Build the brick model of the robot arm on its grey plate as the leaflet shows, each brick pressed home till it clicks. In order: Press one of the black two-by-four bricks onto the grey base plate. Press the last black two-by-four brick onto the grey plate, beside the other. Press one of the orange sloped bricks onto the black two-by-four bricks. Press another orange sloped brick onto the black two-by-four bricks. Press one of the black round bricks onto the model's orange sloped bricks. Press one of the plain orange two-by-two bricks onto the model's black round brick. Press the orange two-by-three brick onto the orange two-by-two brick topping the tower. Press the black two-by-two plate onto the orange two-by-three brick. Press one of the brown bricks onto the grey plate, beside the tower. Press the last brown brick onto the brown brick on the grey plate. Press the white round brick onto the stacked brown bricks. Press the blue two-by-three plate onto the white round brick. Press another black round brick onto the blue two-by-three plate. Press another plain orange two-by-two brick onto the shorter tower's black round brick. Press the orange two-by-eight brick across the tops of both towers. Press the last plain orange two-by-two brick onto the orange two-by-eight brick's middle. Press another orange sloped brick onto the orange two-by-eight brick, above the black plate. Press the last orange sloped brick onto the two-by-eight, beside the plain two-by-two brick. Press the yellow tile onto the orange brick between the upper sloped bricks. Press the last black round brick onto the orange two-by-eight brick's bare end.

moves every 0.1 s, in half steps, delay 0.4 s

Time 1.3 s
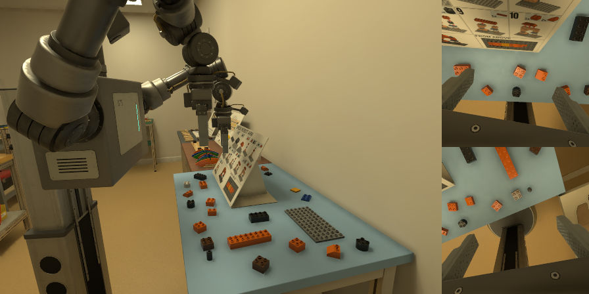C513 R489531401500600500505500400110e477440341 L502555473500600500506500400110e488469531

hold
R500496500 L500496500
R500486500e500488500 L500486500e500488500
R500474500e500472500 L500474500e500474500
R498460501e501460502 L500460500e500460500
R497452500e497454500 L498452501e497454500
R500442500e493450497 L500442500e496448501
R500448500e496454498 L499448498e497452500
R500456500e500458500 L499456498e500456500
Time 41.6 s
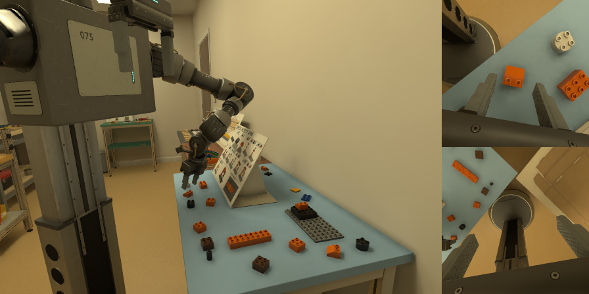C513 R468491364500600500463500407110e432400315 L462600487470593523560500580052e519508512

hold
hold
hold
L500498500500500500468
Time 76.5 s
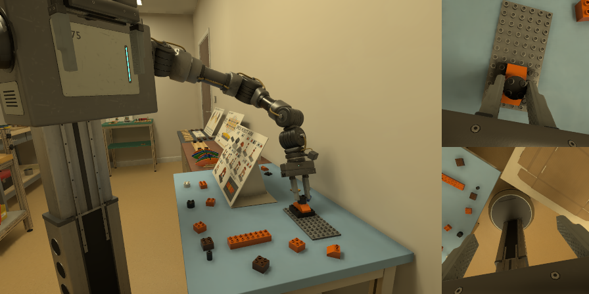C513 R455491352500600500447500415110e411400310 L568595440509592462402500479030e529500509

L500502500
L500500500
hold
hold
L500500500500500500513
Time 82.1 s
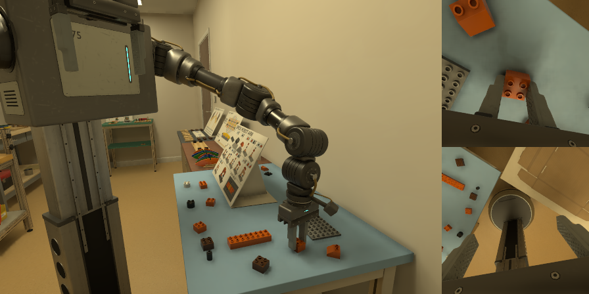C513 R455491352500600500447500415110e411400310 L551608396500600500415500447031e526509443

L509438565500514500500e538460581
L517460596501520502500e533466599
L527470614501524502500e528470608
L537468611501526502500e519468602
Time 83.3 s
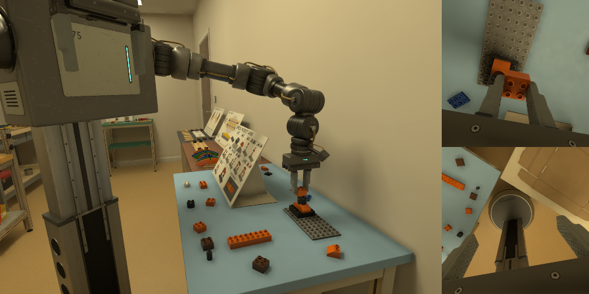C513 R455491352500600500447500415110e411400310 L563584433500600499403500475031e538492483

hold
hold
hold
hold
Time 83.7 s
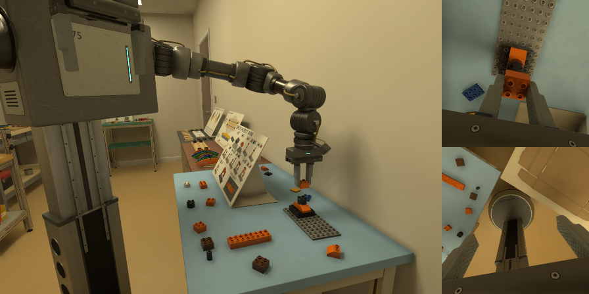C513 R455491352500600500447500415110e411400310 L568581442500600499402500479031e538489489

L500514500
L500528500503500500500
L500538500
L499536498
L499528498
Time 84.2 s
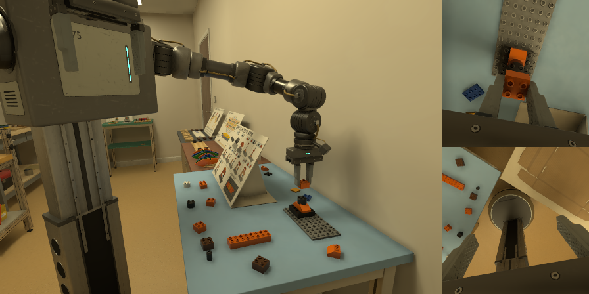C513 R455491352500600500447500415110e411400310 L568581441500600499402500478031e538489488

L500520500
L501512502
L498508501
L500508500
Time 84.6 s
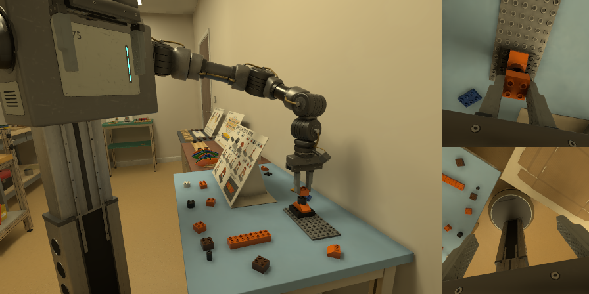C513 R455491352500600500447500415110e411400310 L568588441500600501402500479031e537493486

L500510500
L500514500
L500518500
L500518500
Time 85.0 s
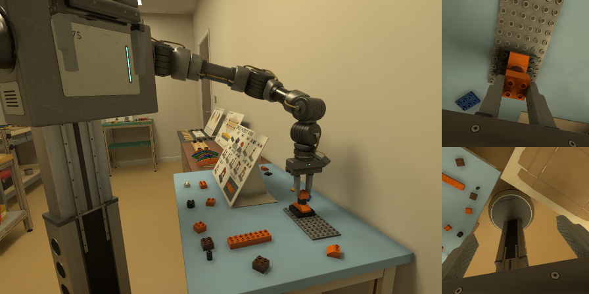C513 R455491352500600500447500415110e411400310 L568591441500600501402500478031e537494485

hold
L500510500
L500506500
L500502500
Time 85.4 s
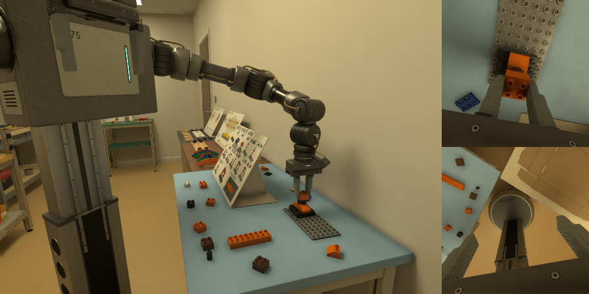C513 R455491352500600500447500415110e411400310 L568592441500600501402501478031e537495485

hold
L500500500
hold
hold
L499500498500500500513
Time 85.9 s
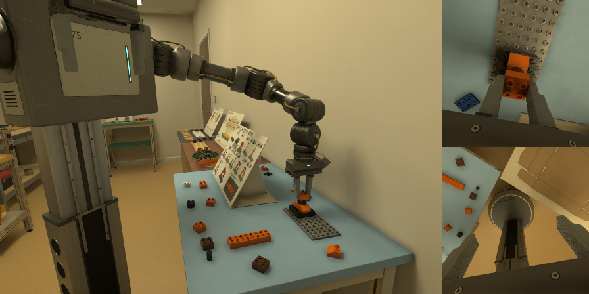C513 R455491352500600500447500415110e411400310 L568592441500600501402500478031e537495485

hold
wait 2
L498488501
L498466501
L488442494500500500508
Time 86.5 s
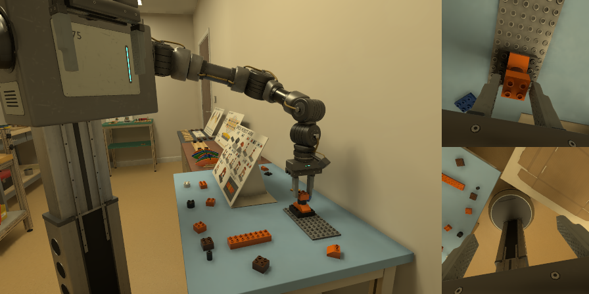C513 R455491352500600500447500415110e411400310 L568592441500600501402500478044e537495485

L467422482e508448519
L438426471e509440513
L411444465e510444500
L393466463e507458493
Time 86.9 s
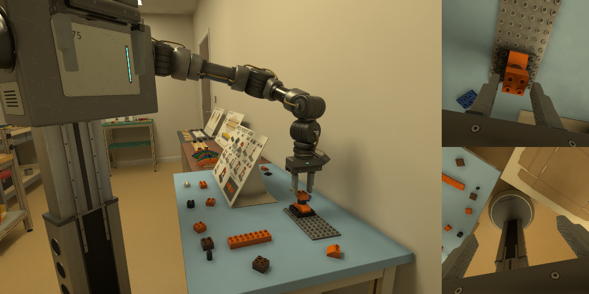C513 R455491352500600500447500415110e411400310 L568587441500600501402501478050e537494486

L382478466e507462485
L379490478e505474479
L378502494e502494486
L380512514500498503500e499512498
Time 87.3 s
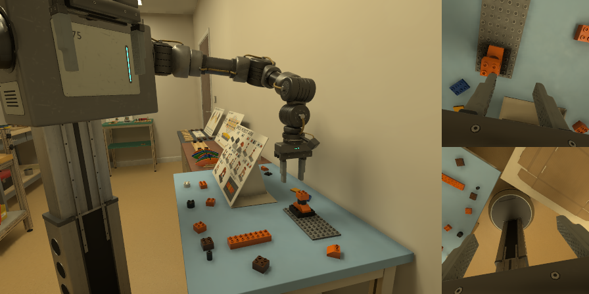C513 R455491352500600500447500415110e411400310 L555574435501600500402501478052e539483489

L386526537
L398536557
L412542573500498503500
L423544584
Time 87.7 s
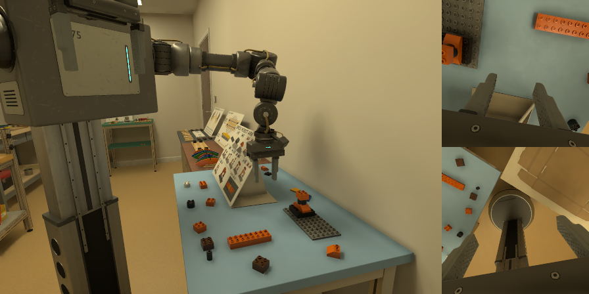C513 R455491352500600500447500415110e411400310 L531573432501600500402501478052e540478485

L432544590500498500500
L440544594500498500500
L443542597500496500500
L447540601
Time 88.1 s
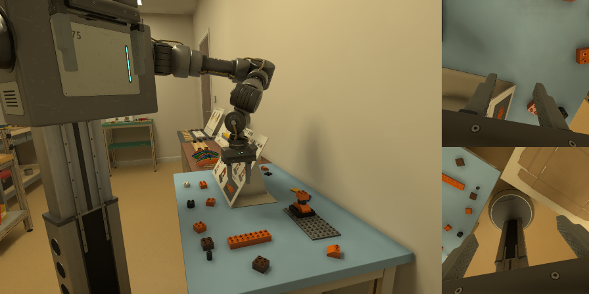C513 R455491352500600500447500415110e411400310 L511580443500600500403500477052e538485490

L448536606500498500500
L450528606
L449522607498498501500
L447516609
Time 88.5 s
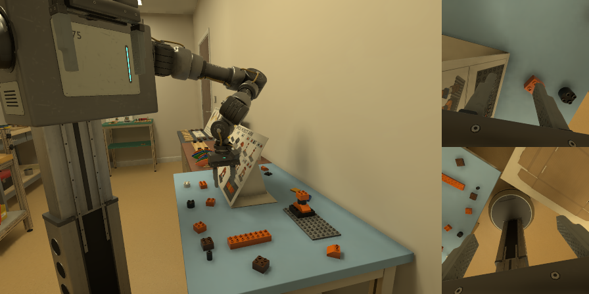C513 R455491352500600500447500415110e411400310 L499589462500600500403500475052e532493506

L447506609500498500500
L449496607500498500500
L448488603
L459486583499498498500
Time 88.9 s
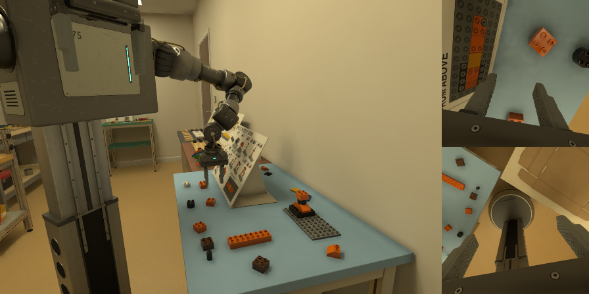C513 R455491352500600500447500415110e411400310 L490594481500600500403500474052e519495530

L470488561
L482492537
L489494520
L496498508
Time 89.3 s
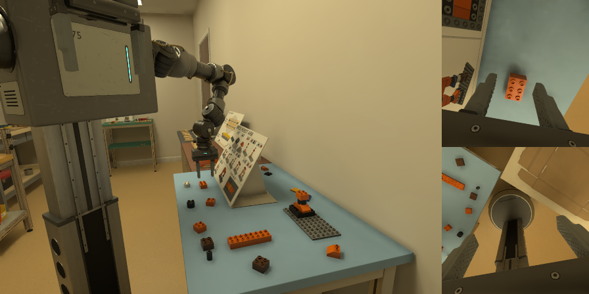C513 R455491352500600500447500415110e411400310 L478594505500600501404500473052e502483549

hold
L498500501
hold
hold
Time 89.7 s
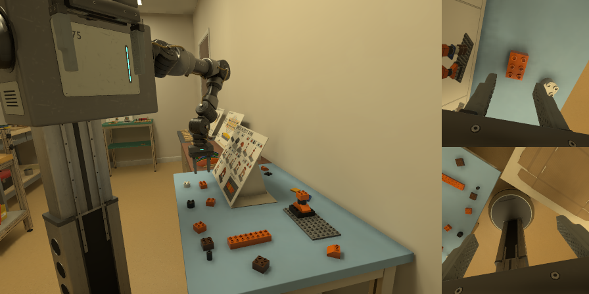C513 R455491352500600500447500415110e411400310 L474592512500600500404500472052e496476554

L499522498
L500546500
L500562500
L502560499
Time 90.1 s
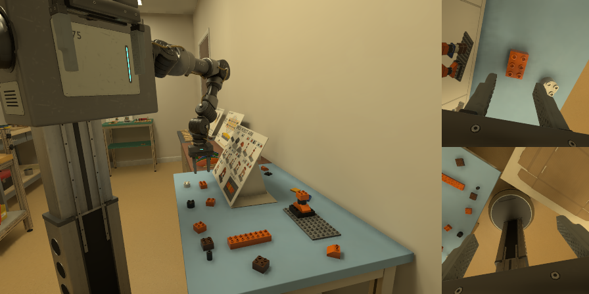C513 R455491352500600500447500415110e411400310 L474592513500600500404500472052e496476555

L500546500
L500530500
L497516500
L497508500
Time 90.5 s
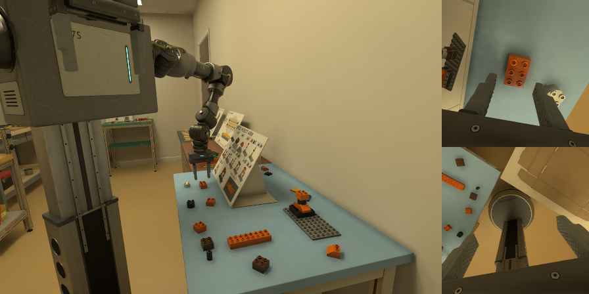C513 R455491352500600500447500415110e411400310 L474600513500600500404500472052e499483552

L500504500
hold
hold
L500500500500500500468
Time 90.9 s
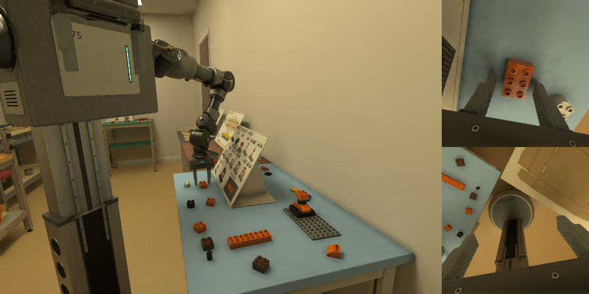C513 R455491352500600500447500415110e411400310 L474607512500600500404500472052e501489549

hold
hold
hold
hold
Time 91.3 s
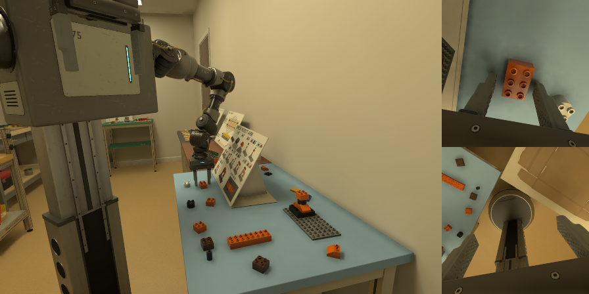C513 R455491352500600500447500415110e411400310 L474608513500600500404500472052e501489549

hold
hold
hold
L499480498
